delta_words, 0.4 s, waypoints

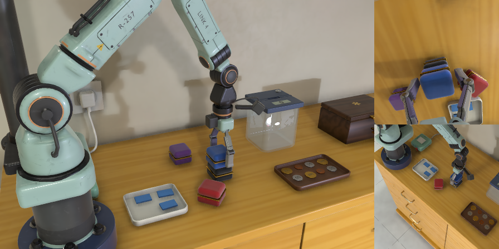R 74 439 743, 0 100 0, 39 0 -92, 68. Camera 497, -1 43 90, 100 1 0

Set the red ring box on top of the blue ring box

R up 5 open 12
